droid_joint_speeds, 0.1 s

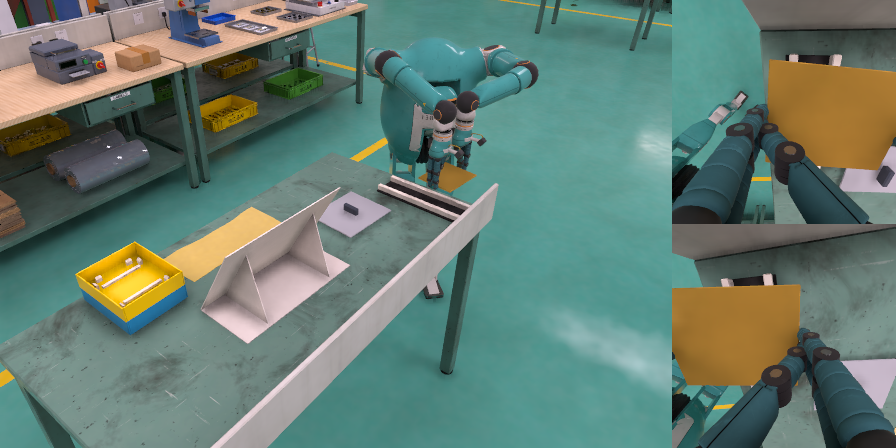R joints 115 32 -119 54 134 -73 80, 590 -115 153, -1 1 -100, 67 -74 -1, 0, tips 0 23 143, 12 23 158, -12 23 157. L joints 106 26 -85 68 -76 83 15, 511 -21 148, 1 0 -100, 68 -74 1, 0, tips 0 -25 141, 12 -25 158, -12 -26 158. Torso joints 487. Base. Camera 2112 -597 1052, -82 8 -57, 9 100 0

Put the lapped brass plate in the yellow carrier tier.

[0.20, 0.32, -0.03, 0.83, -0.11, 0.30, 0.37, 1.00, 0.000, 0.000, 0.000, 0.000, -0.010, -0.010, 0.000, 0.000, 0.000, 0.02, 0.26, 0.00, 0.71, -0.03, -0.09, 0.45, 1.00, 0.000, 0.000, 0.000, 0.000, 0.000, 0.000, 0.000, 0.012, -0.010, 0.000, 0.000, 0.000, 0.00]
